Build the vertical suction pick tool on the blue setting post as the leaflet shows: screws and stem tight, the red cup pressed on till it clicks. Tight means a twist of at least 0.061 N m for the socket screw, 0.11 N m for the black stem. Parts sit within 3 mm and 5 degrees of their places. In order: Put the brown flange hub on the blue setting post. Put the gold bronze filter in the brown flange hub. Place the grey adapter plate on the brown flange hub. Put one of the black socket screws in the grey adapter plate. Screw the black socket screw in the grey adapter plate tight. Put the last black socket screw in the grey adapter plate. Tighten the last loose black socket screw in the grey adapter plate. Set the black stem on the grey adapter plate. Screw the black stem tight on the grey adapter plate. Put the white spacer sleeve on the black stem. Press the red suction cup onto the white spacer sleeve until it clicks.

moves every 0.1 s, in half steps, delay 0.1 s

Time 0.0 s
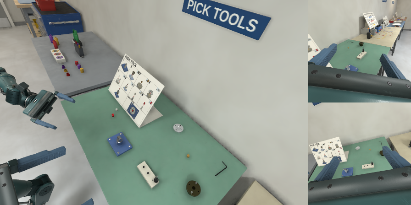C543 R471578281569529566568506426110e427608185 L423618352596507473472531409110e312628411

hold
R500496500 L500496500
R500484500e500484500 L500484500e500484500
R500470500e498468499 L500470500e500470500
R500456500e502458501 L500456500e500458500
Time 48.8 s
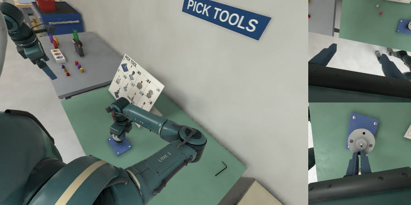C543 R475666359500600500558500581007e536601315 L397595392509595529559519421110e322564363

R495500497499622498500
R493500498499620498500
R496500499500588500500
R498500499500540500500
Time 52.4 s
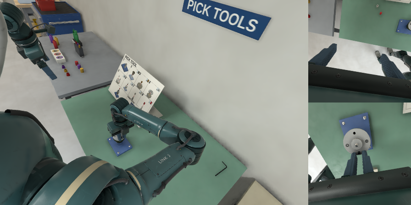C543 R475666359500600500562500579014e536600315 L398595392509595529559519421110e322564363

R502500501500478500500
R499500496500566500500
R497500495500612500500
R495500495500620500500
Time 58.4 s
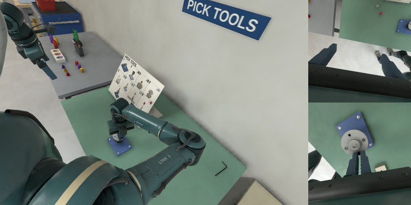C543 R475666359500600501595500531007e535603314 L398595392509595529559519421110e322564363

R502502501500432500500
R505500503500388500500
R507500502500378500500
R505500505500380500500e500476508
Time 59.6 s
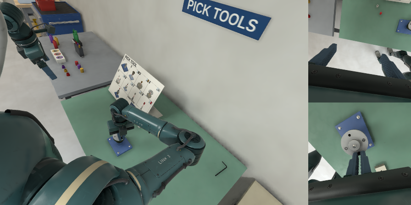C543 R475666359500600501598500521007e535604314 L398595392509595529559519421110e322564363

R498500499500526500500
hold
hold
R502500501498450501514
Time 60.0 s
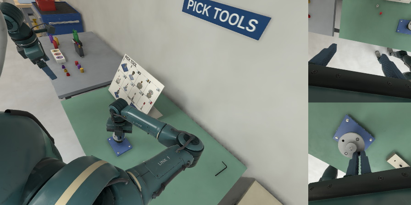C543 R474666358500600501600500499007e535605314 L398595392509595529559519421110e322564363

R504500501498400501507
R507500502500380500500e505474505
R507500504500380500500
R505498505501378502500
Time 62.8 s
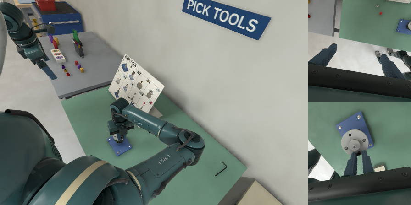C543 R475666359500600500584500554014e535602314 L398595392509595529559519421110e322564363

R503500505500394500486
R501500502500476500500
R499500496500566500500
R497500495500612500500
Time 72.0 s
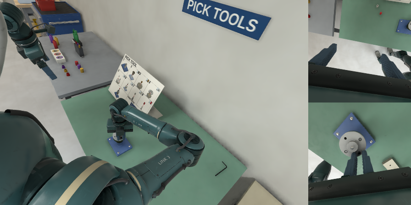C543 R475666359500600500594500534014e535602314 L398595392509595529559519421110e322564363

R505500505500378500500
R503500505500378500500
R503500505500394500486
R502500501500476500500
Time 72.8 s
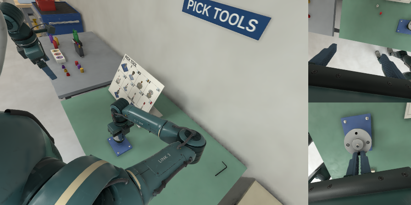C543 R475666359500600501585500552007e536602314 L398595392509595529559519421110e322564363

R493500498500606500514
R498500499500524500507
R502500501500432500500
R507500504500386500500
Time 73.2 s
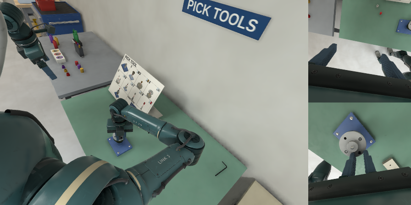C543 R475666359500600501594500534014e535602315 L398595392509595529559519421110e322564363

R507500502500378500500
R505500505500378500500
R503500505500396500486
R501500502498478501500
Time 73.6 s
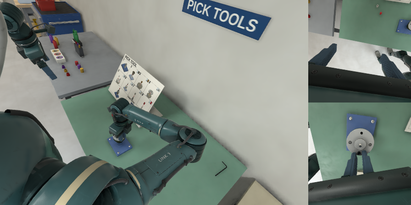C543 R476666359500600500536499593008e536599315 L398595392509595529559519421110e322564363

R497500497500568500500
R497500495500614500500
R495500495500622500500e499514496
R495500497500624500500
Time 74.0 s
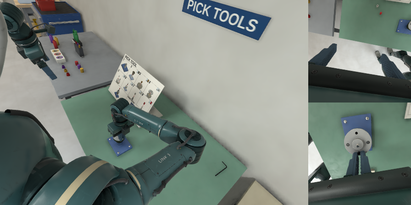C543 R475666359500600500579500561007e536601315 L398595392509595529559519421110e322564363

R493500498500606500515
R498500499500524500507
R502500501500432500500
R507500502500388500500
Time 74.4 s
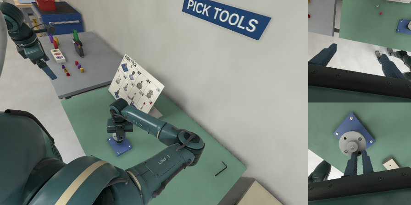C543 R475666359500600500594500535014e535602314 L398595392509595529559519421110e322564363

R507500504500380500500
R505500505500376500500
R502498506501394502486e502478506
R500500500500478500500
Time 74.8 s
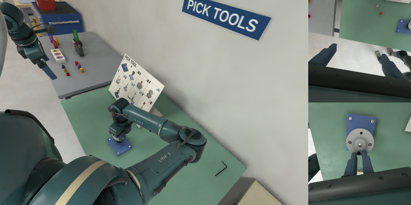C543 R476666359500600500536500593008e536598315 L398595392509595529559519421110e322564363

R499500496500568500500
R497500495500612500500
R495500495500622500500
R493500498500622500500
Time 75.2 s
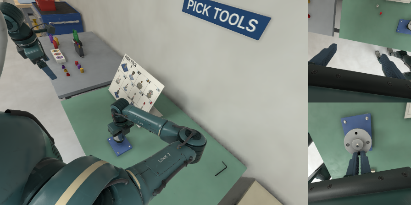C543 R475666359500600501585500552007e536601315 L398595392509595529559519421110e322564363

R493500498500614500500
R496500499500574500500
hold
hold
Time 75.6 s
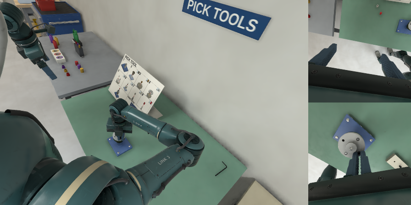C543 R474666358500600501600500500007e535604314 L398595392509595529559519421110e322564363

R500500500500500500500
hold
R500500500500492500515
R502500501500450500507
R506500500500406500500
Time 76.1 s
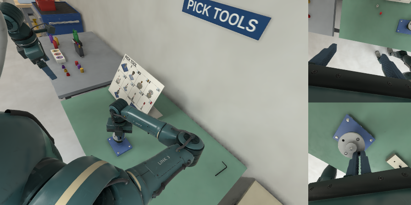C543 R474666358500600501599500514014e535603314 L398595392509595529559519421110e322564363

R507498502500384500500
R505498505500380500500e503474505
R503500505498378501500
R503500505500394500486
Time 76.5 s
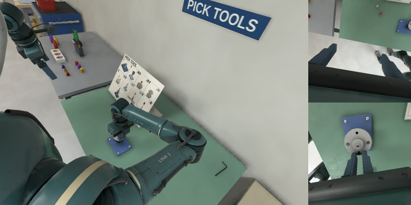C543 R476666359500600500553500585014e536599315 L398595392509595529559519421110e322564363

R501500502500476500500
R499500496500568500500
R497500495500612500500
R495500495500620500500
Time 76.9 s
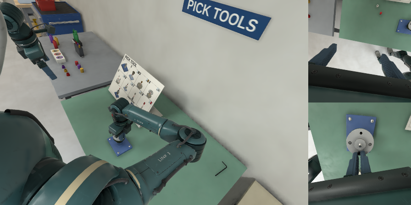C543 R475666359500600500572500569007e536600315 L398595392509595529559519421110e322564363

R495500497500622500500
R495500497500604500514
R498500499500522500507
R502500501500432500500e502482506
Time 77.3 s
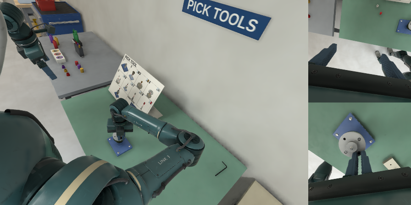C543 R474666358500600500599500516014e535603314 L398595392509595529559519421110e322564363

R505500503500388500500
R505500505500380500500
R505500505500378500500
R503500505501394502486
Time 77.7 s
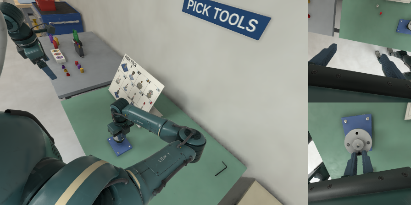C543 R476666359500600500553500585014e536599315 L398595392509595529559519421110e322564363

R501498502500476500500
R499500496500566500500
R497500495500612500500
R497500495500618500500
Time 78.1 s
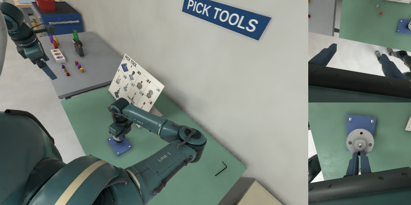C543 R475666359500600500571500570007e536600315 L397595392509595529559519421110e322564363

R497500497500590500500e498510499
R500500500500500500500
hold
hold
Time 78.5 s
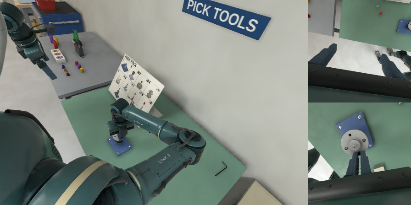C543 R475666359500600501586500552007e536601314 L398595392509595529559519421110e322564363

hold
hold
R498500499500504500500
R498500499500530500500
R497500497498558501500
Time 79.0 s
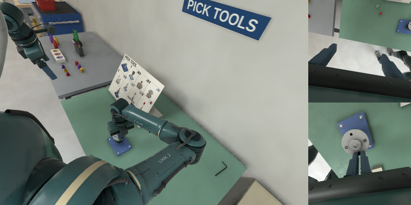C543 R475666358500600501589500545007e536601315 L398595392509595529559519421110e322564363

R498500499498574501500
R498500499500564500514
R500500500500496500506
R504500501500424500500
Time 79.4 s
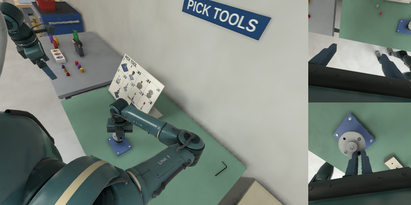C543 R474666358500600500599500516018e535603314 L398595392509595529559519421110e322564363

R505500505500386500500
R505500505500378500500
R505500503500378500500
R503500505501394502487
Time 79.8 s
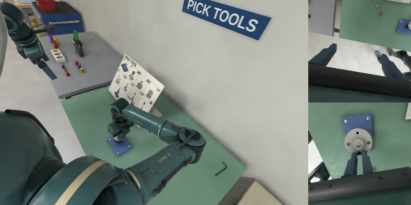C543 R475666359500600500552500586013e536600315 L398595392509595529559519421110e322564363

R501500502500478500500
R499500496500568500500
R497500495500612500500
R495500495500622500500
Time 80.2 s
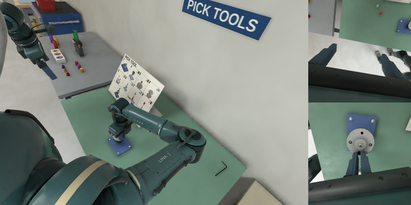C543 R475666359500600500572500570007e536601314 L398595392509595529559519421110e322564363

R493500498500622500500
R493500498499614498500e498512499
R496500499500574500500
R500500500500528500500
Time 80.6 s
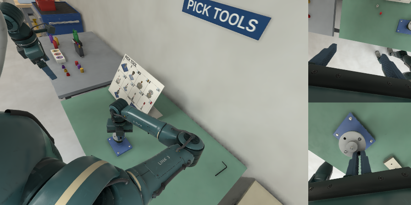C543 R474666358500600501600500502007e535604314 L398595392509595529559519421110e322564363

R500500500
hold
R500500500500500500514
R500500500500500500508
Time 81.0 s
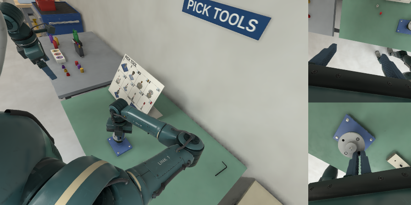C543 R474666358500600501600500500007e535604314 L398595392509595529559519421110e322564363

hold
hold
R500496500
R500478500
R505462495500496500504
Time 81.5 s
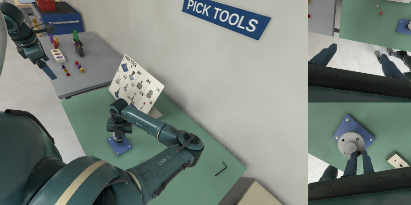C543 R474666358500600500600500500015e535604314 L398595392509595529559519421110e322564363

R527470476500478500500
R550490454500456500500
R568518438500442500500
R578540429500434500500
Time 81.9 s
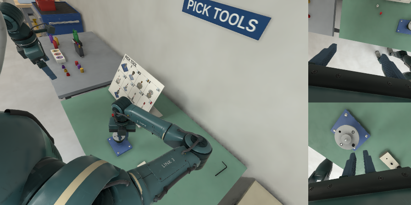C543 R481661352500600501598500521019e543600304 L397595392509595529559519421110e322564363

R582550426498432501500
R582550426498430501500
R577548430500434500500
R570544436500440500500
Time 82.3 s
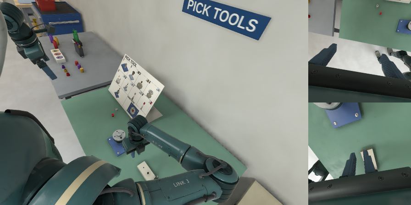C543 R499671336500600500576500566019e553599283 L398595392509595529559519421110e322564363

R553532451500454500500
R535520468500470500500
R517510485500484500500
R505504497
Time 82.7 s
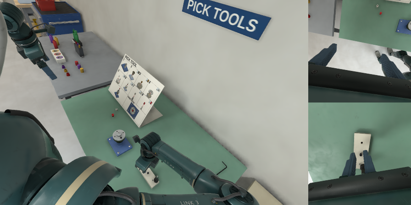C543 R508677327500600500554500584019e555597273 L398595392509595529559519421110e322564363

hold
hold
R502512499e498498509
R502526501
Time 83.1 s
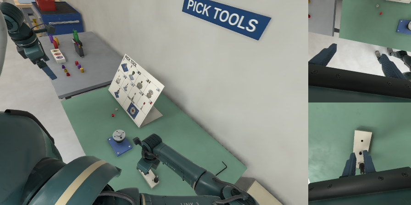C543 R509678327500600500552500586019e555597272 L398595392509595529559519421110e322564363

R502530501499502498500
R499526498
R499516498
hold
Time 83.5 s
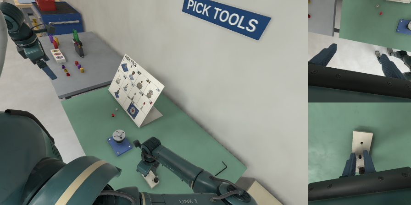C543 R509684327501600500552500585019e554599274 L398595392509595529559519421110e322564363

hold
R501498502500500500481
hold
R500500500
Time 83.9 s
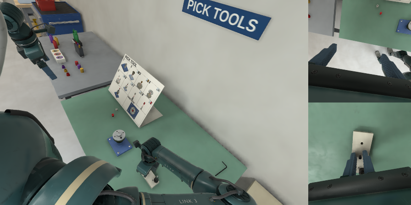C543 R509684327501600500552500585008e554599274 L398595392509595529559519421110e322564363

hold
hold
hold
R500480500
R502458506
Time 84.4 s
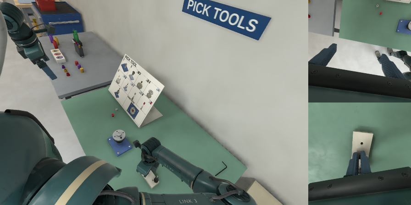C543 R509684327501600500552500585007e554599274 L398595392509595529559519421110e322564363

R503442536
R505438567
R507434589
R510434599
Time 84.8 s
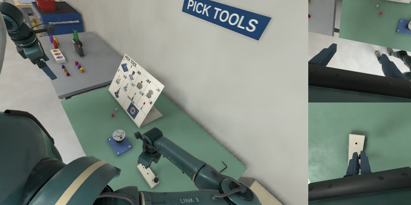C543 R510671336501600500553500585007e554595281 L398595392509595529559519421110e322564363

R508436601
R502438601e479476576
R485444599
R463452593500498500500
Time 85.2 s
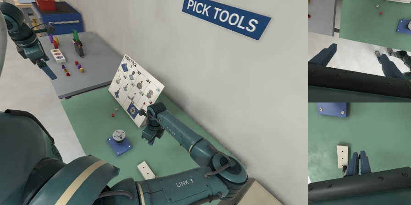C543 R511659355501600499553500585007e551592293 L398595392509595529559519421110e322564363

R429474568
R403496540
R388514515
R384524500
